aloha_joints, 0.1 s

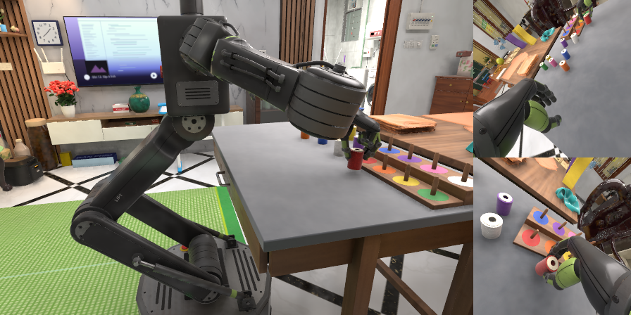R joints 55 61 -68 131 36 -84 76, 425 -232 797, 0 0 -100, 99 -16 0, 28, tips 15 26 124, 24 70 126, 6 68 125, -10 42 57, -22 41 52. L joints 90 112 -90 131 109 -51 -29, 305 357 885, 7 -6 -100, -76 65 -9, 30, tips 15 -25 124, 21 -69 126, 4 -69 125, -12 -69 122, -28 -72 109. Torso joints 309. Base. Camera -14 -855 1041, 16 93 -33, 98 -18 -2
[1.567, 1.959, -1.570, 2.283, 1.895, -0.897, -0.499, 0.31, 0.015, -0.025, 0.124, 0.021, -0.069, 0.126, 0.004, -0.069, 0.125, -0.012, -0.069, 0.122, -0.028, -0.072, 0.109, 0.961, 1.073, -1.186, 2.283, 0.631, -1.460, 1.323, 0.29, 0.015, 0.026, 0.124, 0.024, 0.070, 0.126, 0.006, 0.068, 0.125, -0.010, 0.042, 0.057, -0.022, 0.041, 0.052, 0.309, 0.000, 0.000, 0.000]

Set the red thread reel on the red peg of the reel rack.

[1.567, 1.959, -1.570, 2.283, 1.895, -0.897, -0.500, 0.31, 0.015, -0.025, 0.124, 0.021, -0.069, 0.126, 0.004, -0.069, 0.125, -0.013, -0.069, 0.122, -0.028, -0.072, 0.109, 1.008, 1.054, -1.155, 2.295, 0.679, -1.521, 1.318, 0.14, 0.017, 0.037, 0.122, 0.023, 0.063, 0.124, 0.006, 0.064, 0.124, -0.010, 0.043, 0.056, -0.022, 0.042, 0.051, 0.309, 0.000, 0.000, 0.000]
